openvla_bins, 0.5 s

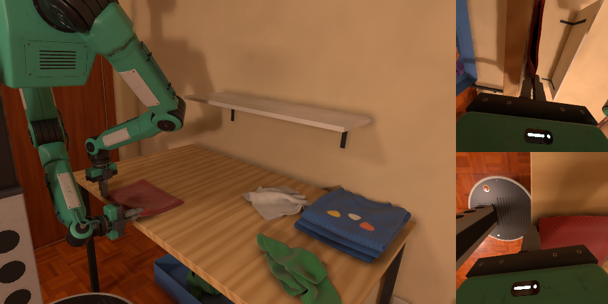R -498 168 1225, -3 95 31, 56 -25 79, 0. L -317 216 1092, 69 -17 70, 4 -96 -27, 5. Base. Camera 584, 4 -95 -32

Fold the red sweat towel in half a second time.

129 129 128 128 128 128 0 129 128 128 128 128 128 8 128 128 128
